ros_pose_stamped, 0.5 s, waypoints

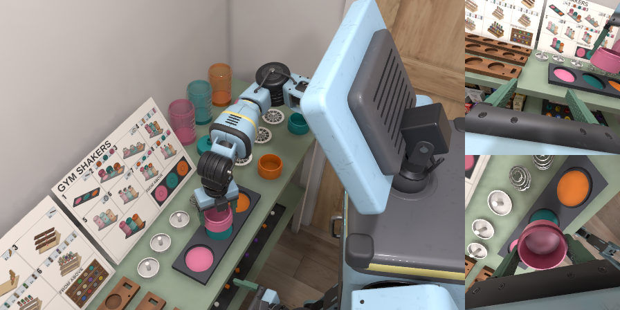R 404 -128 110, -1 0 -100, -82 -57 1, 84. L 329 89 60, 90 -29 -31, -31 -95 1, 96. Base. Camera 228 531 1106, 13 -66 -74, -98 -20 0
right_pose: {position: {x: 0.4044, y: -0.1284, z: 0.1100}, orientation: {x: 0.886, y: -0.463, z: -0.002, w: 0.002}}
right_gripper: {position: 0.0842}
left_pose: {position: {x: 0.3290, y: 0.0893, z: 0.0600}, orientation: {x: 0.801, y: -0.124, z: 0.578, w: 0.093}}
left_gripper: {position: 0.0960}
base: {forward: 0.0000, left: 0.0000, turn_left: 0.000}

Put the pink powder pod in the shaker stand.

right_pose: {position: {x: 0.4415, y: -0.0402, z: 0.0653}, orientation: {x: 0.887, y: -0.462, z: -0.001, w: -0.001}}
right_gripper: {position: 0.0720}
left_pose: {position: {x: 0.3290, y: 0.0895, z: 0.0599}, orientation: {x: 0.801, y: -0.124, z: 0.578, w: 0.094}}
base: {forward: -0.0003, left: 0.0000, turn_left: 0.000}
